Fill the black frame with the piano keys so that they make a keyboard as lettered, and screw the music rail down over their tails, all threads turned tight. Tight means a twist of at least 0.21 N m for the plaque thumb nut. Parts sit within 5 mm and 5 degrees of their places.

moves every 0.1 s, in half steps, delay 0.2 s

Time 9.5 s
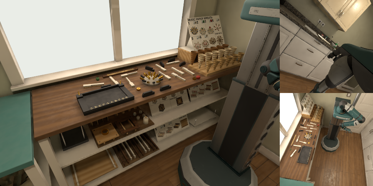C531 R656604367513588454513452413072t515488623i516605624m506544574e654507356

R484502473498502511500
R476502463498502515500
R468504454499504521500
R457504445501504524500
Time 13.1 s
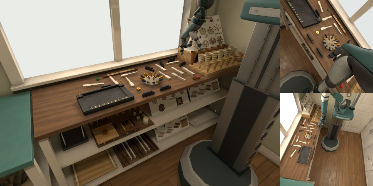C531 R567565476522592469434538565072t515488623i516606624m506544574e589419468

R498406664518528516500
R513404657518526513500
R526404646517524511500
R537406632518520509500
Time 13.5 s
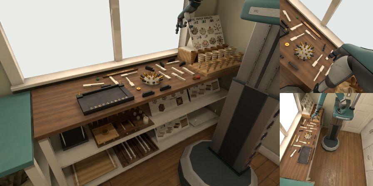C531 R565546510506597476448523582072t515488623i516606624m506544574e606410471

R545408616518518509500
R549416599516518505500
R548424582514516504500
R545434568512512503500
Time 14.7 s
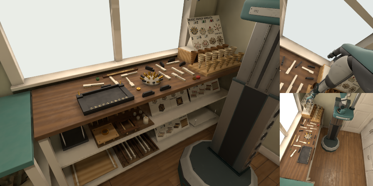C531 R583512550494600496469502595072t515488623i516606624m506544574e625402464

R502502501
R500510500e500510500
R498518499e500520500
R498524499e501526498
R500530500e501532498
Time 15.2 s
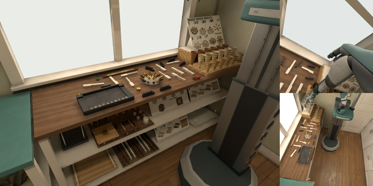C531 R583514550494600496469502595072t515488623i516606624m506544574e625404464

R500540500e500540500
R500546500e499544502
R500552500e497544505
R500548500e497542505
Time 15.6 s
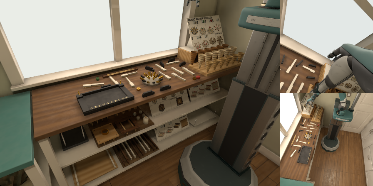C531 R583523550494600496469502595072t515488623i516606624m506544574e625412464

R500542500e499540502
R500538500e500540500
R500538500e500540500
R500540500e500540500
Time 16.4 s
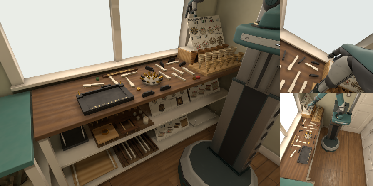C531 R583541550494600496469502595072t515488623i516606624m506544574e625430465

R500540500e500542500
R500542500e500542500
R500544500e500542500
R500540500e501542498
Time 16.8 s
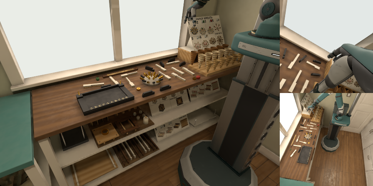C531 R583550550494600496469502595072t515488623i516606624m506544574e625439465

R500542500e500542500
R500540500e500540500
R500538500e501540498
R500540500e501540498
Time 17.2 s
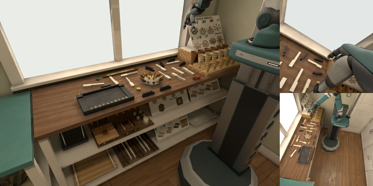C531 R583560550494600496469502595072t515488623i516606624m506544574e625448465

R501542498e500542500
R500542500e500542500
R500540500e500542500
R500540500e500540500
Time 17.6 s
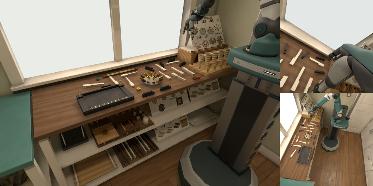C531 R583569550494600496469502595072t515488623i516606624m506544574e625457465

R500542500e499540502
R500540500e500540500
R498540499e500540500
R498538499e501540498
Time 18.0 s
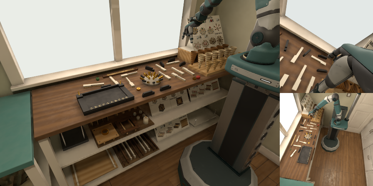C531 R583578550494600496469502595072t515488623i516606624m506544574e625466465

R500540500e500542500
R500540500e501542498
R500536500e502540497
R500528500e503538492
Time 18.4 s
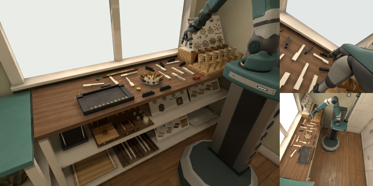C531 R583586550494600496469502595072t515488623i516606624m506544574e625475465

R500520500e503526495
R500512500e500514500
R500506500
hold
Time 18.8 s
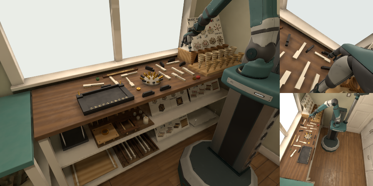C531 R583591550494600496469502595072t515488623i516606624m506544574e625481464

hold
R500506500t500501500i500499500
R498534499t500512501i499489501
R498566496t500512501i499489501
R498588496t500514501i500486501
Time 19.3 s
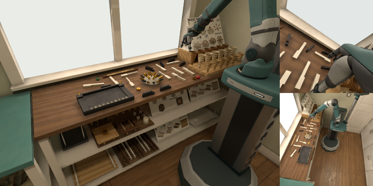C531 R583592550494600496469502595070t515489623i516604624m506544574e624482466

R498598496500498500500t500511501i500488501m500500499
R498602496t500505500i500495500m500500501
R498600496t500513500i500489500m500500499
R498584496t500499500i500502500m500500501
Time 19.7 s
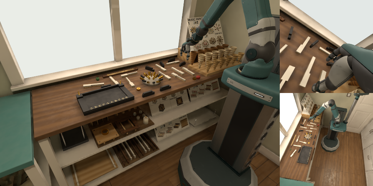C531 R582612549494600496468502595046t515505625i515587626m506544574e618490479

R499566497t500498500
R501536498
hold
R500500500
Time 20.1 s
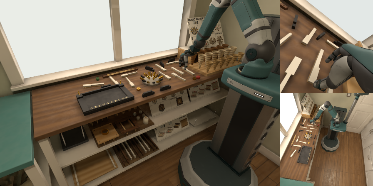C531 R582629548494600496468502595044t515507625i515587626m506544574e614498488

hold
R500504500
R502520501
R503536502
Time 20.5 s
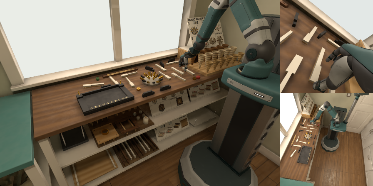C531 R582629548494600496468502595045t515506625i515588626m506544575e614498488

R502540501
R500532500t500503500i500497500
R498516499
R497504498t500503500i500497500
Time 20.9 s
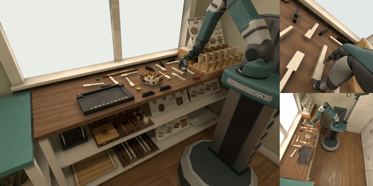C531 R582636549494600496468502595045t515506625i515588626m506544575e612503493

R497500498t500499500i500501500
Rt500504500i500496500m500500499
Rt500503500m500499500
Rt500499500i500501500
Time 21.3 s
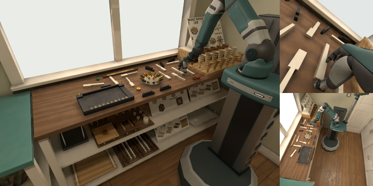C531 R582638548494600496468502595042t515508625i515586626m506544575e612503494

Rt500504500i500496500m500500499
Rt500503500m500501500
Rt500503500i500496500
Rt500503500i500495500m500500501
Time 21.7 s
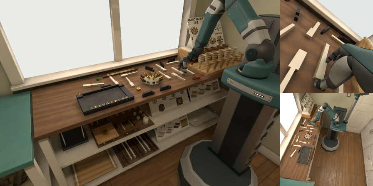C531 R582638548494600496468502595037t515511625i515583626m506543574e612503494

Rt500503500
hold
R500496500i500497499m500500499
R500480500t500507499i501492499m500500497
R499460497t500511498i501488498
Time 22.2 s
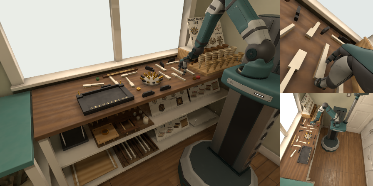C531 R582637548494600496468502595033t515513625i515578626m506544575e612503493

R500436493m500500497
R499420483t501513498i501487498m500500497
R499422460499498502500m500500497
R499436438499498502500m500500497
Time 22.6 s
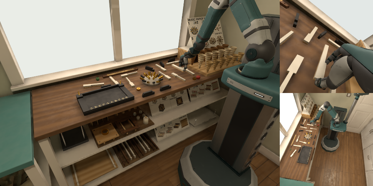C531 R582624547493600496468502595031t515514624i515577625m506544571e615494484

R497454422498496503500m500500497
R497472418498496503500
R495488429498496503500m500500497
R496496446
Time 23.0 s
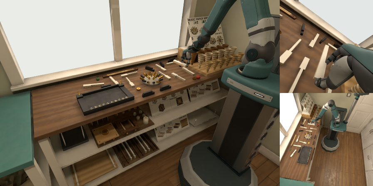C531 R582614531491600495466501594031t515514624i515577625m506544567e620484470

R496498469499498502500m500500497
hold
hold
Rm500501499
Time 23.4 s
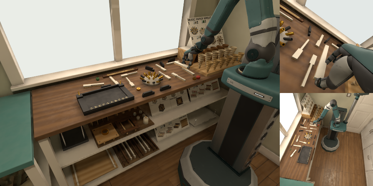C531 R581613524490599495464501593031t515514624i515577625m506544564e621483466

hold
hold
R498500499 B502500499
B507500499
B514500500
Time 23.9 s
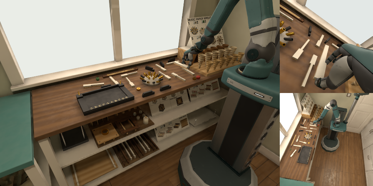C531 R581613524490599495464501593031t515514624i515577625m506545563e620483466

B521500501
B528500501
B535500501
B542500501
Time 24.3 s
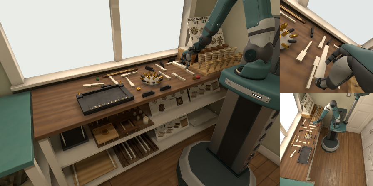C531 R575613520490599495464501593031t515514624i515577625m506545563e613483461

B548500501
B553500501
R500500500 B558500501
B562500501
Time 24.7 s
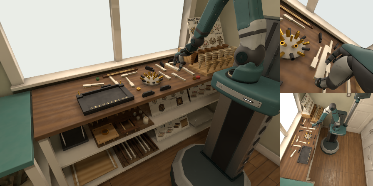C531 R558613510490599495464501593031t515514624i515577625m506545563e595483451

B565500501
B568500501
B570500502
B571500502
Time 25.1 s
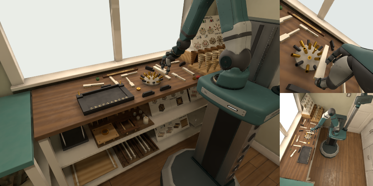C531 R534613496490599495464501593031t515514624i515577625m506545563e571483436

B572500502
B572500501
B570500501
B568500501
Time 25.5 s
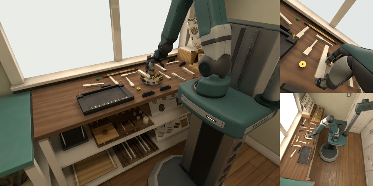C531 R507613479490599495463501593031t515514624i515577625m506545563e544483420

B565500501
B562500501
B558500501
B553500501
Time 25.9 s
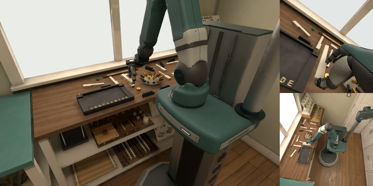C531 R482613464490599495463501593031t515514624i515577625m506545563e519483405

B547500501
B541500501
B535500501
B529500501
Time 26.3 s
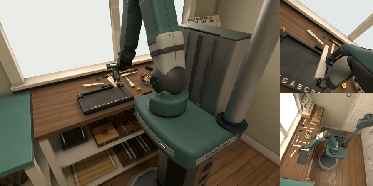C531 R462613452490599495463501593031t515514624i515577625m506545563e501483394

B522500501
B514500500
B506500500
hold
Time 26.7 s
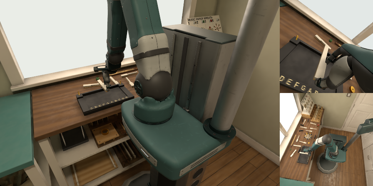C531 R452613446490599495462501593031t515514624i515577625m506545563e492483388

hold
hold
hold
hold
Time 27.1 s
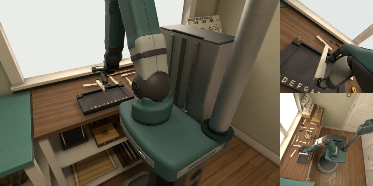C531 R452613445490599494462501593031t515514624i515577625m506545563e492483388

R475506484498500506500
R445514468494502513500
R428518457492502516500
R423522454494502517500
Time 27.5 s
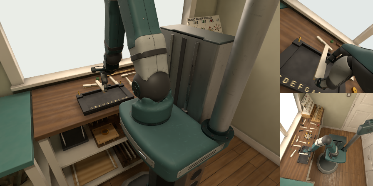C531 R448614443487599493462501593031t515514624i515577625m506545563e489484389

R439534462493500515500
R461542476495500508500
R480528487
hold
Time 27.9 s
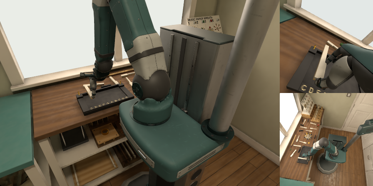C531 R434620435477597489463502593031t515514624i515577625m506545563e480488393

R498498496501500503500
hold
R500500500t500512499
R500504500
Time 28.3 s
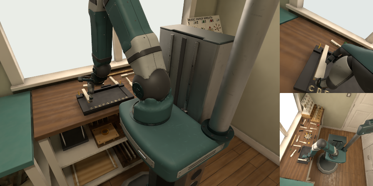C531 R432622434475596488463502593031t515514624i515577625m506545563e478489393

R500522500
R499540502
R500534504
R500516504500500500500
